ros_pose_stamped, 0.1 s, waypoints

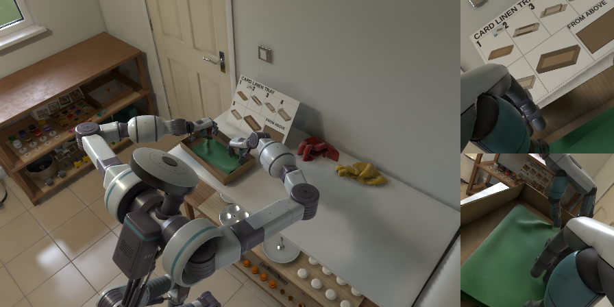R 712 244 830, -4 17 -99, -2 99 17, 35, tips 21 30 153, 30 86 155, 6 86 155. L 734 451 854, 38 -3 -93, -92 7 -38, 14, tips 21 -40 153, 30 -75 154, 6 -75 154. Base. Camera -260 -816 2293, 47 53 -71, 71 -70 -6
right_pose: {position: {x: 0.7121, y: 0.2443, z: 0.8303}, orientation: {x: 0.011, y: -0.996, z: -0.085, w: 0.017}}
right_gripper: {position: 0.0354}
right_thumb: {thumb_x: 0.0214, thumb_y: 0.0298, thumb_z: 0.1532}
right_index: {index_x: 0.0299, index_y: 0.0856, index_z: 0.1546}
right_middle: {middle_x: 0.0058, middle_y: 0.0858, middle_z: 0.1547}
left_pose: {position: {x: 0.7335, y: 0.4508, z: 0.8535}, orientation: {x: -0.668, y: 0.718, z: -0.143, w: 0.131}}
left_gripper: {position: 0.0143}
left_thumb: {thumb_x: 0.0212, thumb_y: -0.0404, thumb_z: 0.1535}
left_index: {index_x: 0.0298, index_y: -0.0749, index_z: 0.1543}
left_middle: {middle_x: 0.0059, middle_y: -0.0753, middle_z: 0.1543}
base: {forward: 0.0000, left: 0.0000, turn_left: 0.000}

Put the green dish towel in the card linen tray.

right_pose: {position: {x: 0.7126, y: 0.2443, z: 0.8288}, orientation: {x: 0.005, y: -0.996, z: -0.085, w: 0.017}}
right_gripper: {position: 0.0386}
right_thumb: {thumb_x: 0.0215, thumb_y: 0.0267, thumb_z: 0.1541}
right_index: {index_x: 0.0298, index_y: 0.0849, index_z: 0.1546}
right_middle: {middle_x: 0.0058, middle_y: 0.0855, middle_z: 0.1546}
left_pose: {position: {x: 0.7257, y: 0.4645, z: 0.8665}, orientation: {x: -0.680, y: 0.723, z: -0.087, w: 0.081}}
left_gripper: {position: 0.0188}
left_thumb: {thumb_x: 0.0213, thumb_y: -0.0385, thumb_z: 0.1535}
left_index: {index_x: 0.0298, index_y: -0.0789, index_z: 0.1543}
left_middle: {middle_x: 0.0059, middle_y: -0.0787, middle_z: 0.1543}
base: {forward: 0.0003, left: 0.0002, turn_left: 0.000}
